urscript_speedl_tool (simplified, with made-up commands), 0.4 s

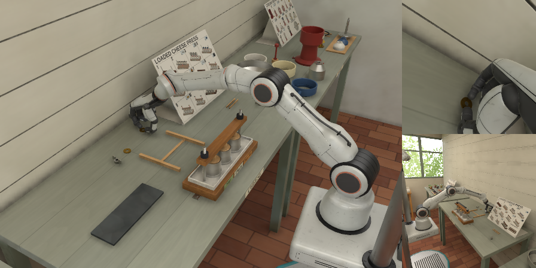R -238 932 1399, -2 100 1, -78 -3 63, 8, tips 24 44 155, 25 86 157, 9 62 93, -14 58 83, -30 58 75. Camera 1772, 0 56 83, 100 0 0

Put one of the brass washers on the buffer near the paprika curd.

speedl(in_tool([-0.027, -0.091, -0.144, 0.00, 0.00, -0.04]), a=5)
rq_move(255)
set_thumb([0.000, 0.000, 0.000])
set_index([0.000, 0.000, 0.000])
set_middle([0.000, 0.006, -0.005])
set_ring([0.001, 0.005, -0.004])
set_little([-0.002, 0.003, -0.005])
